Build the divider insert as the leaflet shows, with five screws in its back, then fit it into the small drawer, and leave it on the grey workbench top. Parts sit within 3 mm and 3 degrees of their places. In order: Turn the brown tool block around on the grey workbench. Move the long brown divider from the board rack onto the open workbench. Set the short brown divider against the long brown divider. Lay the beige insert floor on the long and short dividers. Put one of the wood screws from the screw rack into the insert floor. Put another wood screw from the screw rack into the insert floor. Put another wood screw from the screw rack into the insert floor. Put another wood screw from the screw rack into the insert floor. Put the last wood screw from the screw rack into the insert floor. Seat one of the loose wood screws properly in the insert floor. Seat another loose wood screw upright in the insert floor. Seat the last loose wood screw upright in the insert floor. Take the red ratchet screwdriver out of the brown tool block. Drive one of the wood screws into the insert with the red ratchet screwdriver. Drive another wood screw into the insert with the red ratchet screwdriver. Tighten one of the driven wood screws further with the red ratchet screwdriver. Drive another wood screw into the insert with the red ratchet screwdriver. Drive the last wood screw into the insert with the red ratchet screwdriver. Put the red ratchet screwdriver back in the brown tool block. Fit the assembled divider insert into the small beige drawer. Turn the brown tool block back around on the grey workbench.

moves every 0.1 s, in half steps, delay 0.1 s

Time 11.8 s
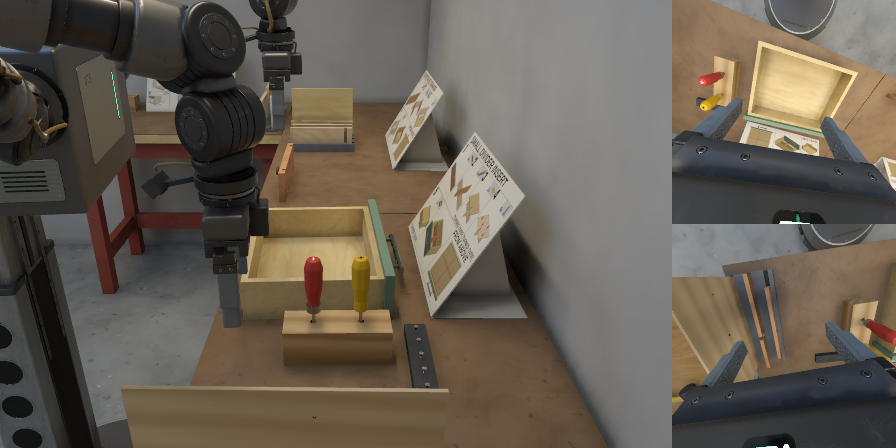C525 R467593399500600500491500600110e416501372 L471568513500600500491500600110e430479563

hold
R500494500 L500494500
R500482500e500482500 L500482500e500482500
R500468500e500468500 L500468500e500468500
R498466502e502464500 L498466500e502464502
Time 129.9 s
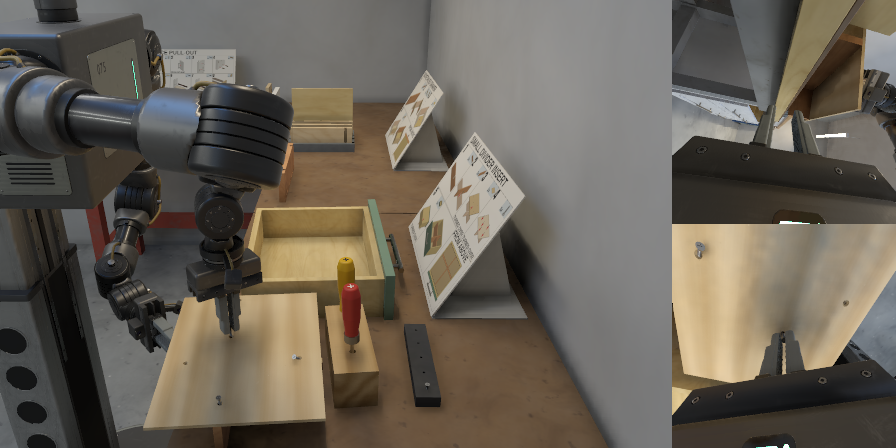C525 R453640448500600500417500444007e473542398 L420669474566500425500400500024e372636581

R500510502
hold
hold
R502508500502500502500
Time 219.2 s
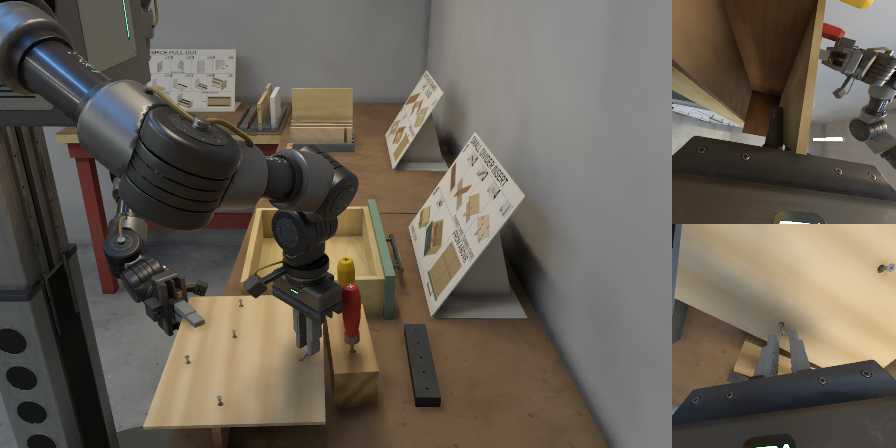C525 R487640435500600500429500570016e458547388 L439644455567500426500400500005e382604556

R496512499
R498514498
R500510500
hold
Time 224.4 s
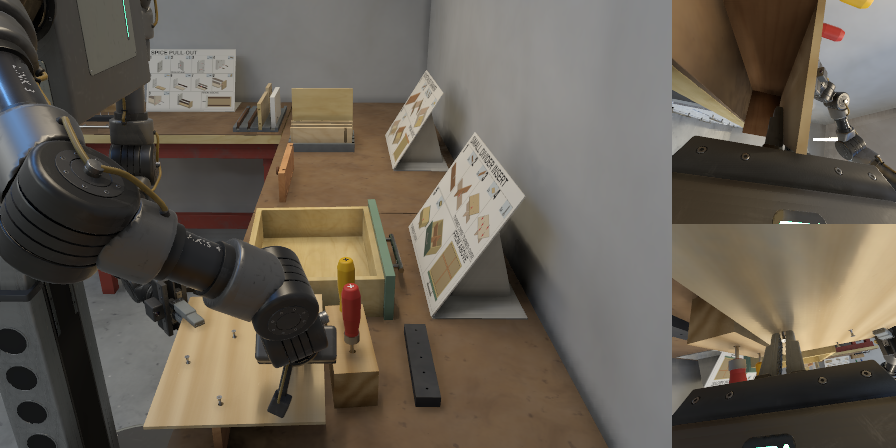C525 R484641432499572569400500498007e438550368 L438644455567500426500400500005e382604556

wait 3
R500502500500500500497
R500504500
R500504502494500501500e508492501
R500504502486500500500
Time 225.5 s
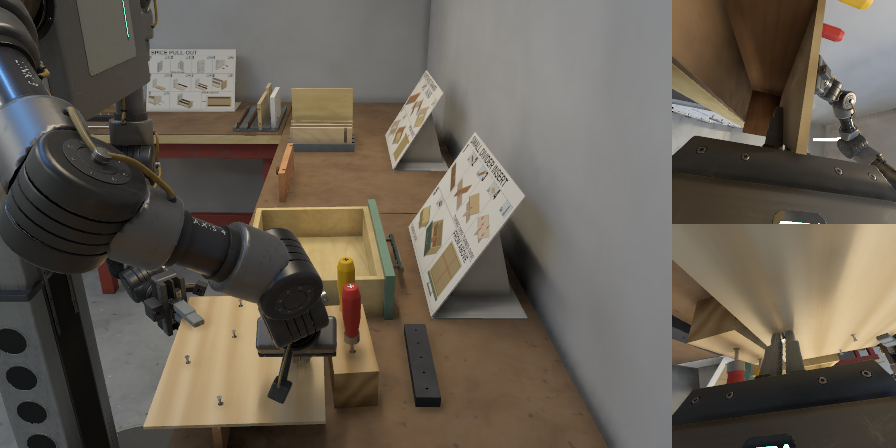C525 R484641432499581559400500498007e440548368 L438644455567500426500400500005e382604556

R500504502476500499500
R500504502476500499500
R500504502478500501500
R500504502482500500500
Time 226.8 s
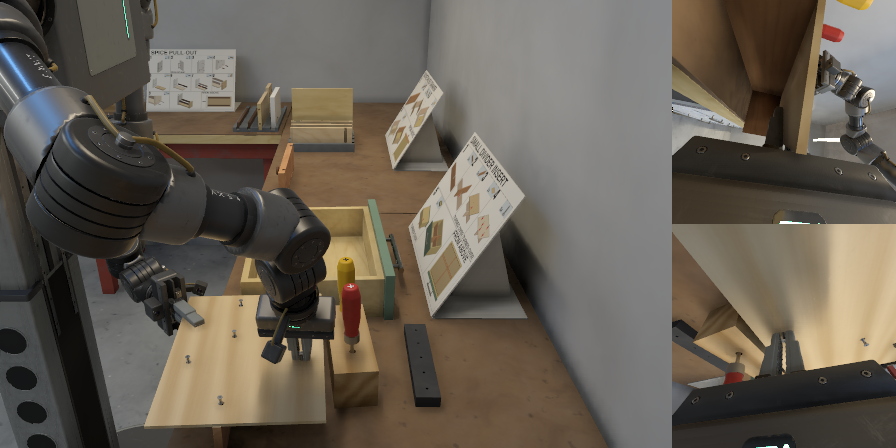C525 R484642433505593536401500512007e445546371 L438644456568500426500400500005e382604557

R500504498500592500500e463520483
R500504498500592500500
R500504502502592502500
R500504502502592502500
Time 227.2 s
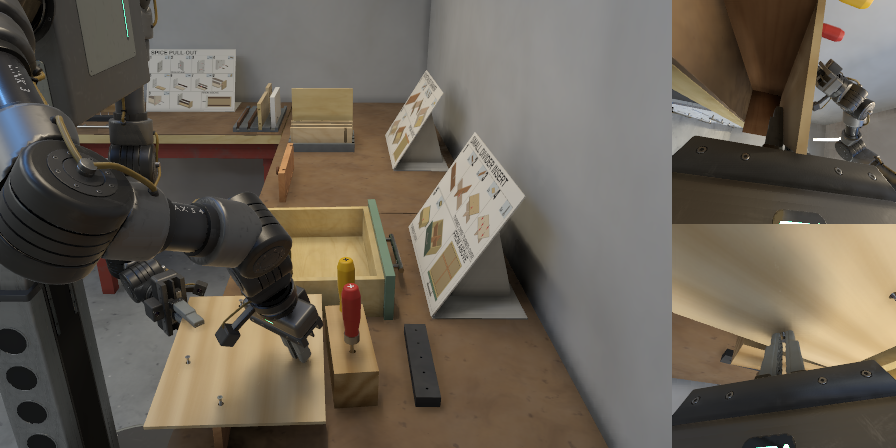C525 R484642433525593527427501568007e437550367 L438644455567500426500400500005e382604556

R500502500500586500517
R500502500500558500500
R502502500500526500500
R502500500
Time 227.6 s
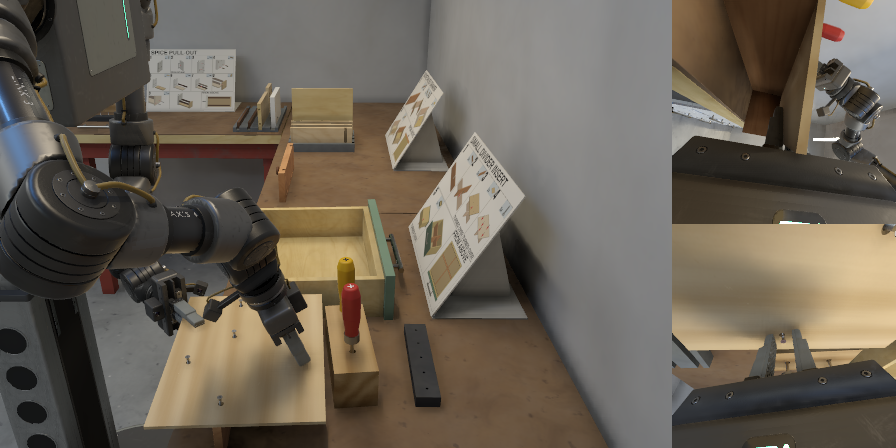C525 R484642433535593512466500594024e435555369 L438644455567500426500400500005e382604556

R500496500
R500482502e510486497
R500470502
R500468500
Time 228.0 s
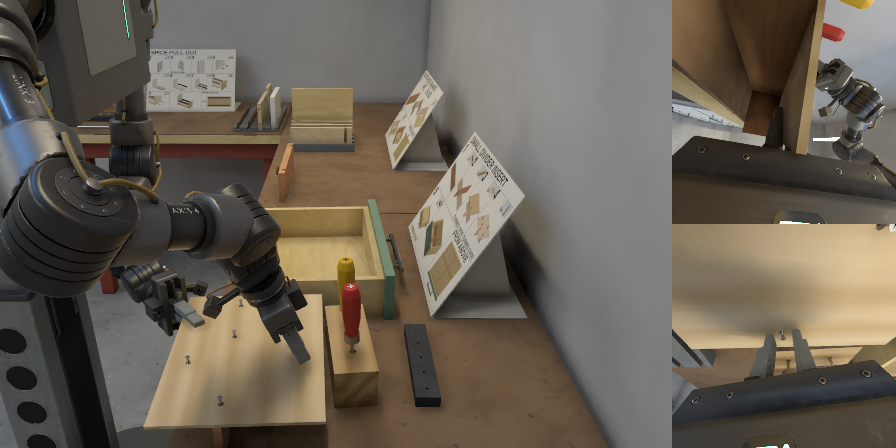C525 R484640433535593512467500594024e436555369 L439644455567500426500400500005e382604557

R500478500
R500488498
R500496500
hold
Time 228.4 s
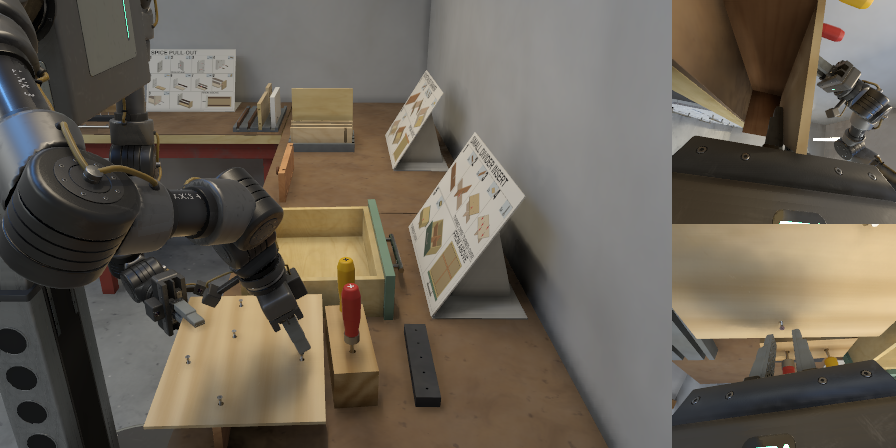C525 R484636433535593512467500594024e437552369 L439644455567500426500400500005e382604557

hold
R502470502504488501528 L500500500500500500517
R508440501508474503500
R522420497513454506500
R529422494517436508500
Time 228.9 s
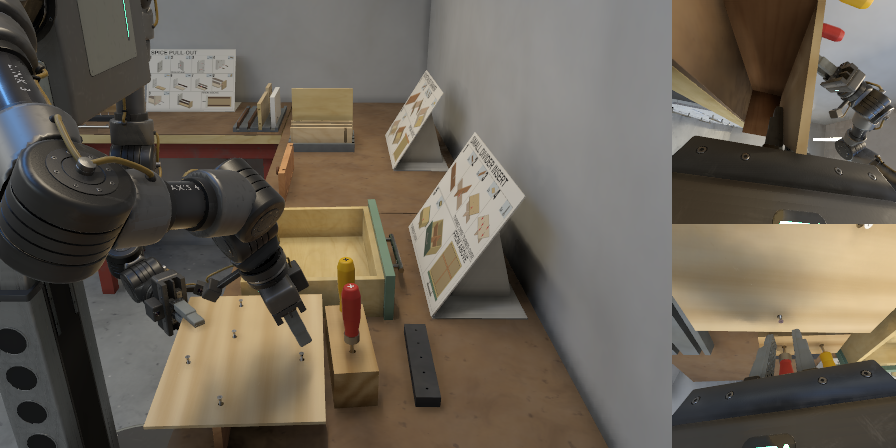C525 R485629434532593519457496590032e437546365 L438644455567500426500400500016e382604557

R539418491521424509500
R541418490523420509500
R542424494517420510500e556444523
R540436500509420507500e577446546
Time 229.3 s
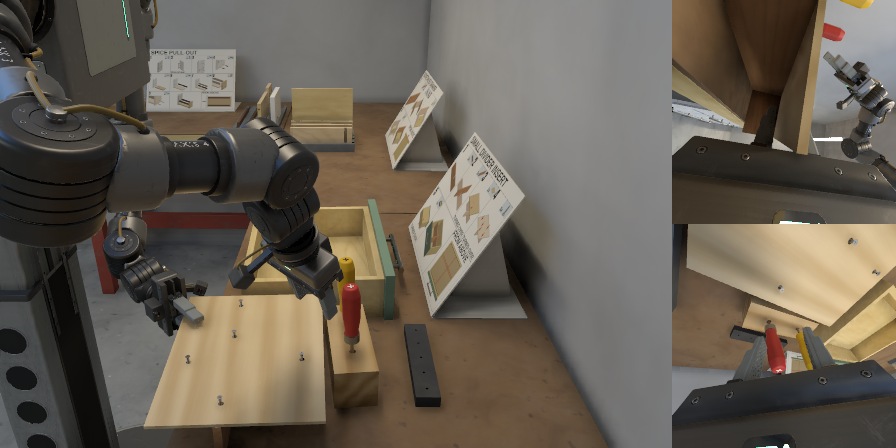C525 R492615432514590540423484562052e439537363 L438644455567500426500400500022e382604557

R538458511486428500500e592448568
R535478521465436493500e596436584
R532494530449444485500e598424597
R530504530443450480500e592422608
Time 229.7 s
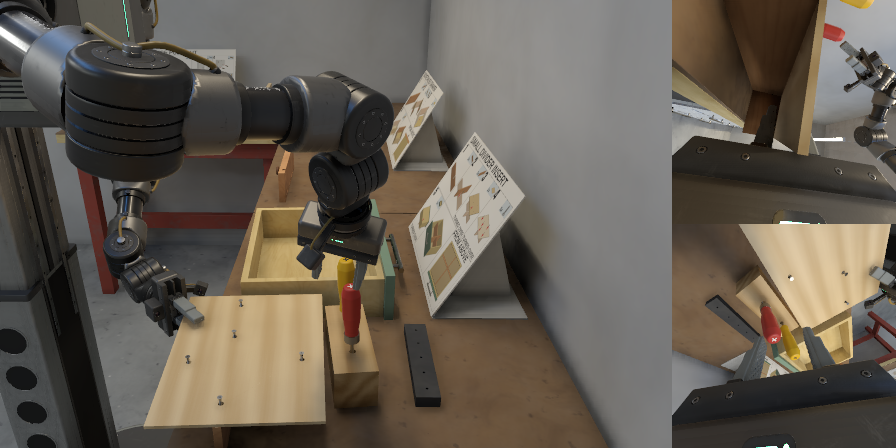C525 R499606433492593536403485518052e456526374 L439644455567500426500400500022e382604557

R524510527449460481500e568446598
R519510518464474485500e545474575 Le504500499
R509510507481486493500
R504508501
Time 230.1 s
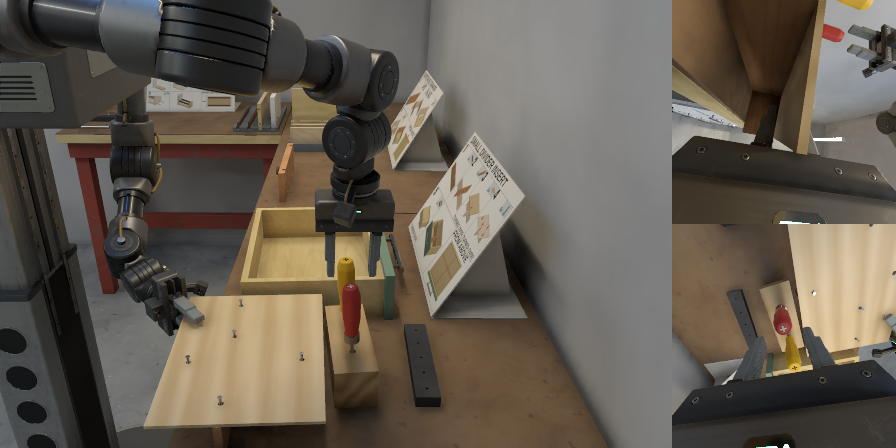C525 R504607438498600503400499493052e470515392 L439644456567500426500400500022e382605557

hold
hold
hold
hold
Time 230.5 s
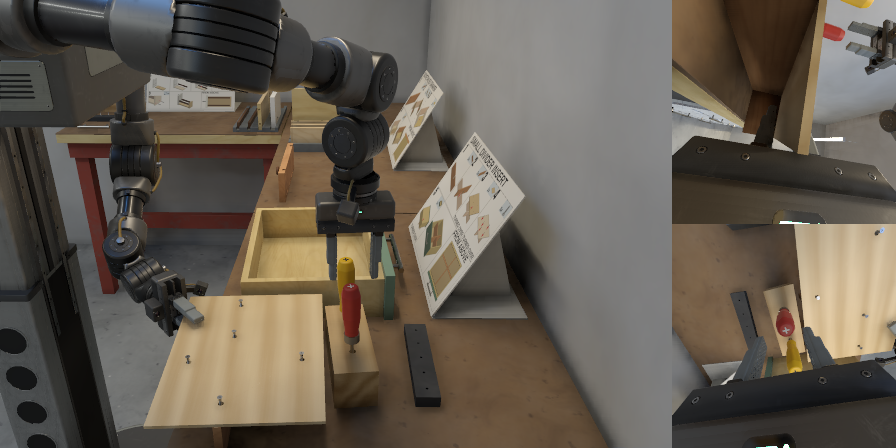C525 R505608438500600500400500490052e471515395 L439644455567500426500400500022e383604556

R500500500
hold
R499500496
hold
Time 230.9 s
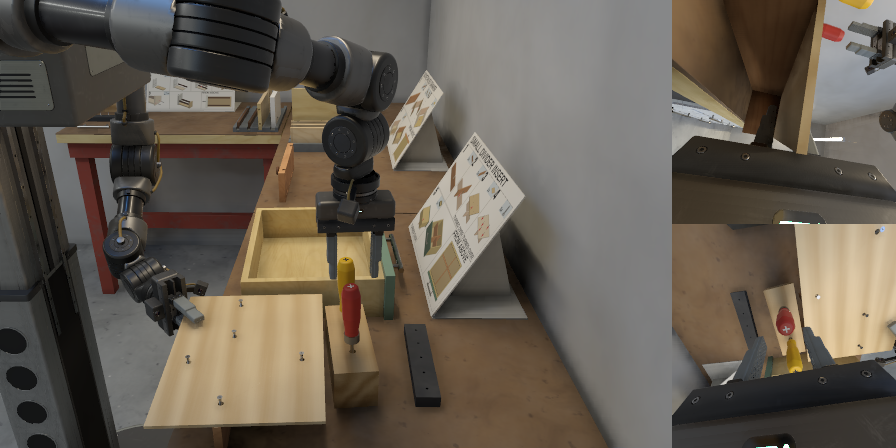C525 R505608439500600500400500490052e471515395 L439644455567500426500400500022e383604556

hold
hold
R498506498504500497500
R495514495505500495500
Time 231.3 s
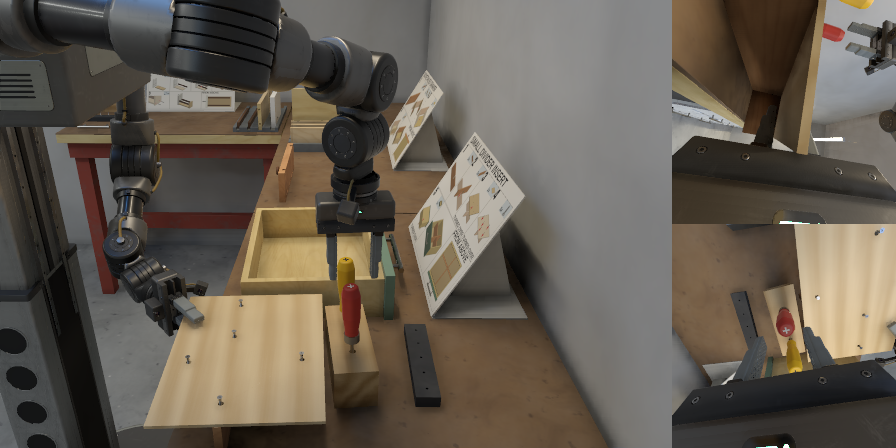C525 R505608438500600500400500491052e471515395 L439644455567500426500400500022e383604556

R495514493505500495500
R495516497503500495500
R498540502504500497500
R499570506
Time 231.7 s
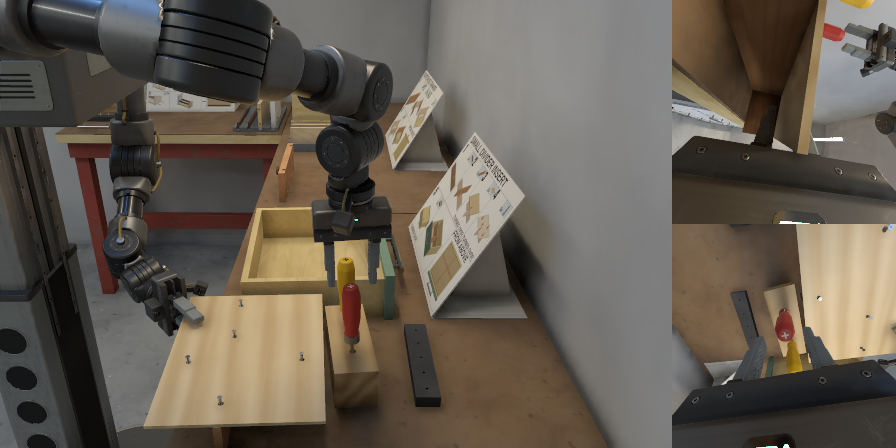C525 R504611437503600503400503491052e469517391 L438644455567500426500400500022e383604556

R501586506
R501584504
R500568502
R500550502
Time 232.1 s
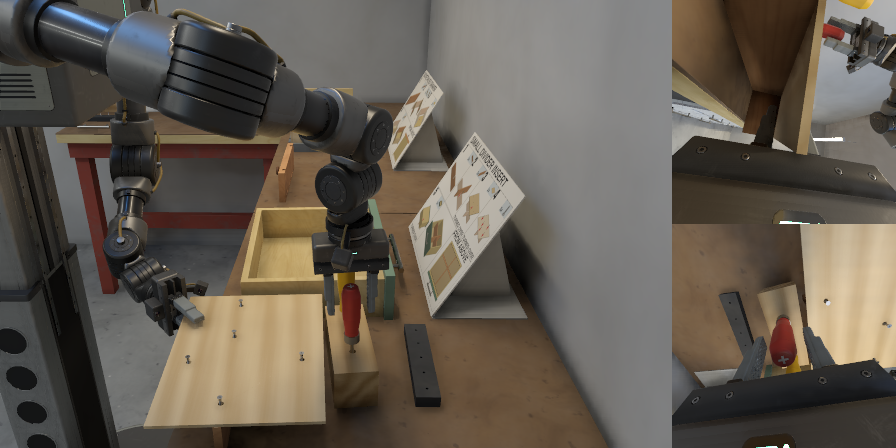C525 R504626438503600504400503491052e469527394 L439644455567500426500400500022e383604557

R502528502
R500516500
hold
hold
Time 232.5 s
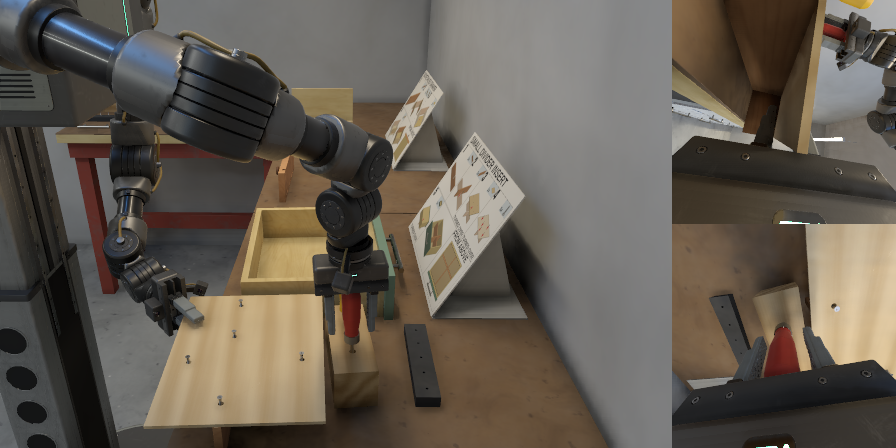C525 R504633438503600504401503491052e469532396 L439644455567500426500400500022e383604556

R500502500500500500460
R500502500500500500460
R500502500500500500460
R498502500500500500468
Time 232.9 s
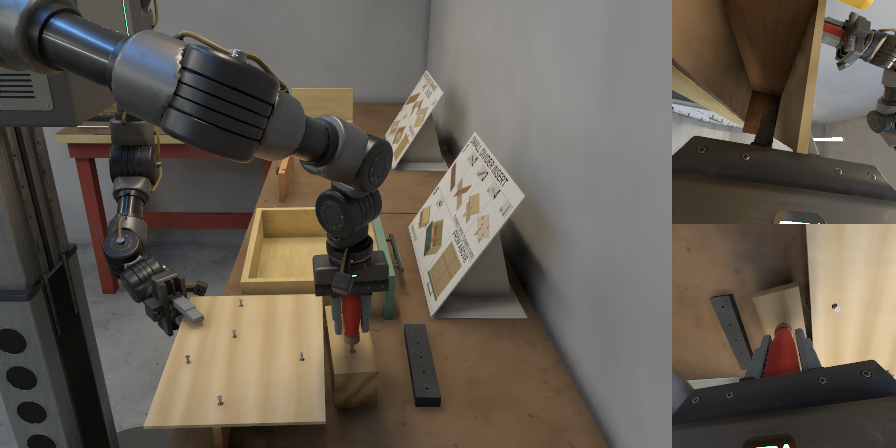C525 R504633438503600504401503491028e469532396 L438644455567500426500400500022e383604556

hold
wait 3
R500482498e504482497
R499462496
R499442494
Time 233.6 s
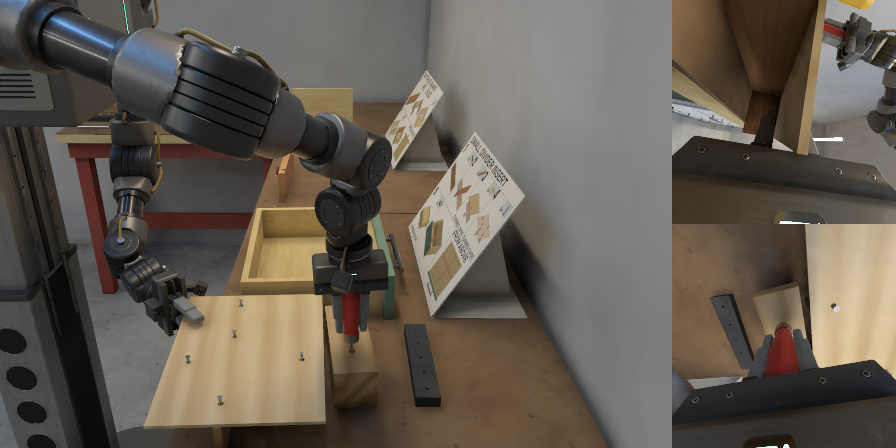C525 R504631438503600504401503490027e469531395 L439644455567500426500400500022e383604556

R497436494
R497432494
R497436494
R499452494
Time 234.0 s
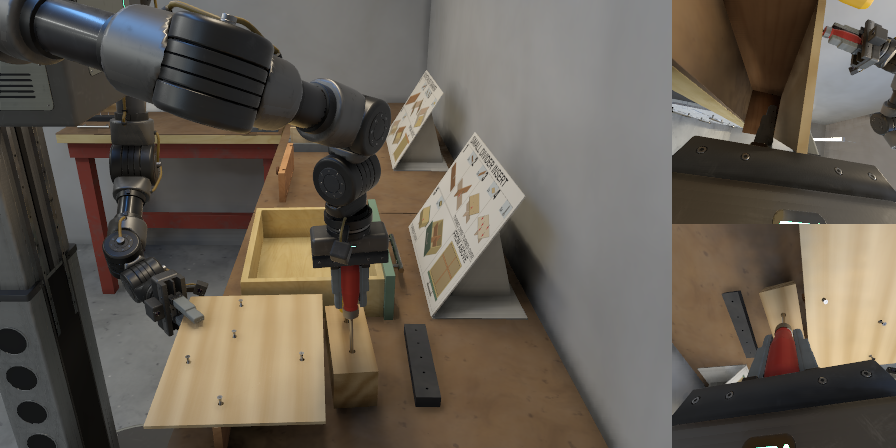C525 R503619438503600505401504491027e468524392 L439644455567500426500400500022e383604556

R498464500498496500500
R487462508498484500500
R474456518498466500500
R452462533498440500500e502466500
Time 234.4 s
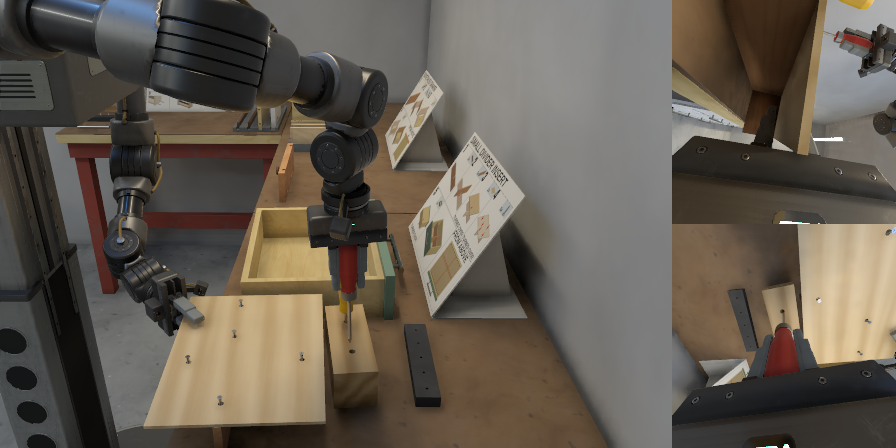C525 R502611438503600504401504484027e468519390 L439644455567500426500400500022e383604556

R434478546498416500500e508476511
R423492553498402500500e511486519
R421500555498396500500e516490530
R421502557498396500500
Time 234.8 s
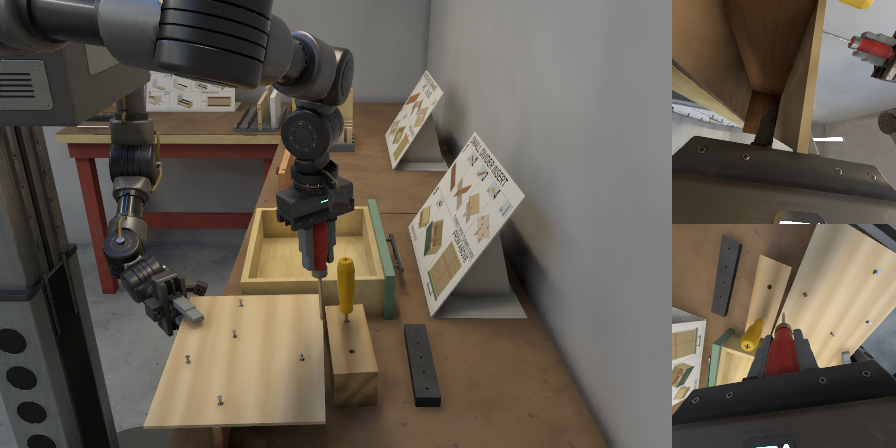C525 R489607447502600503426503432027e469514392 L438644455567500426500400500022e383604556

R421502559498394500500
R423498557498394498500
R421498557498392498500
R421500557498394498500
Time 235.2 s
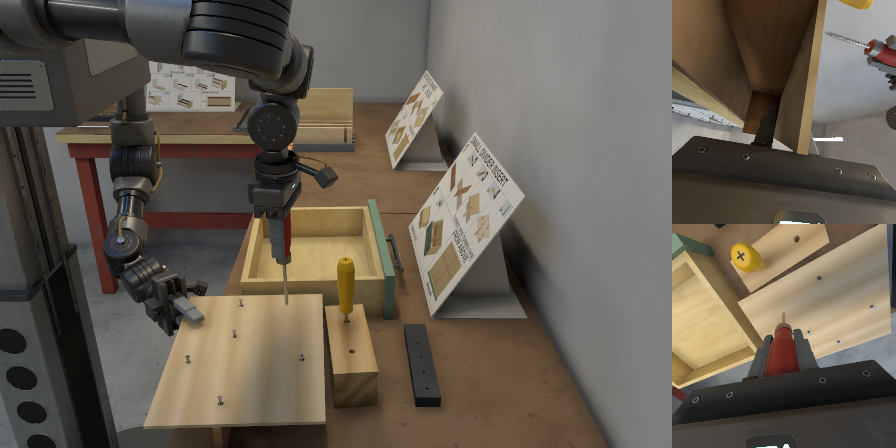C525 R474607458501600502491502400027e474513400 L439644455567500426500400500022e383604556

R421502557498398500500e524504584
R428500550498412500500e522486586
R439496539498430500500e519472580
R457496526498458500500e512480559
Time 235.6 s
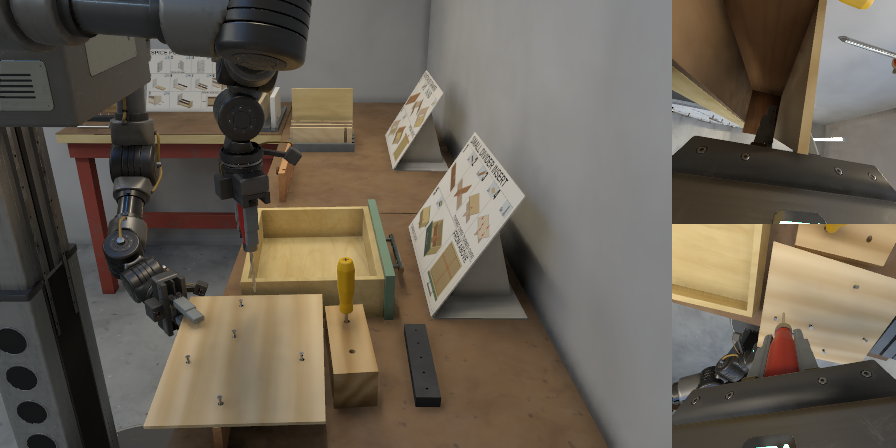C525 R459607469500600501554500416027e478513416 L439644455567500426500400500022e383604556

R470500516498478500500e507496539
R487498508e504500516
Re503500504
R500500500
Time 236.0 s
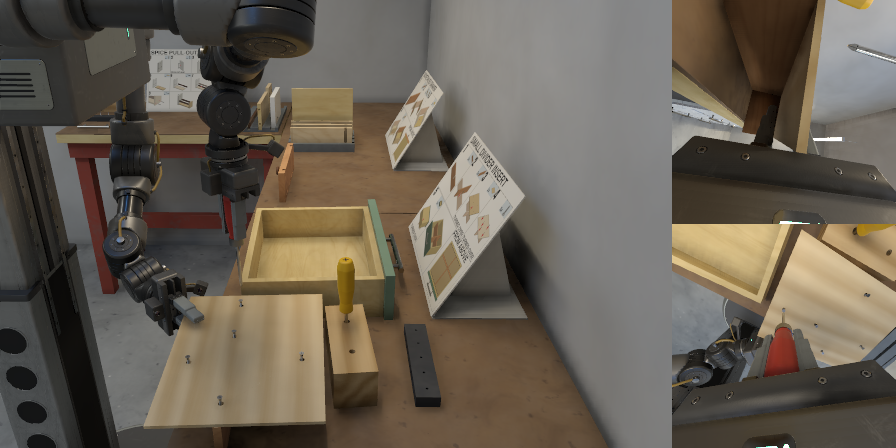C525 R454607472500600500566500425027e480511425 L439644455567500426500400500022e383604556

hold
hold
hold
hold
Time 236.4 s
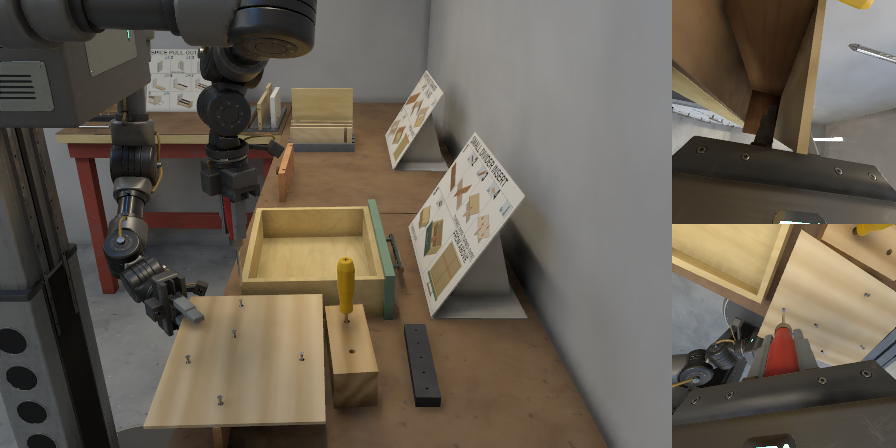C525 R454607472500600500566500425027e480511425 L439644455567500426500400500022e383604557

hold
R500498502
hold
hold
R500500500
